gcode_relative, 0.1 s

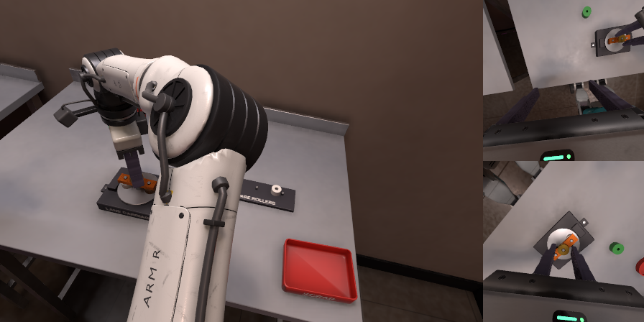R 495 9 968, 0 0 -100, 78 63 0, 39. L 381 269 1146, 0 0 -100, 0 -100 0, 128. Base. Camera 126 -269 1470, 69 7 -72, 21 -97 10

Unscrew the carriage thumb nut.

T1 G91 G1 X0.1 Y0.1 Z-0.9 A0.0 B0.0 C-12.0 S39.3
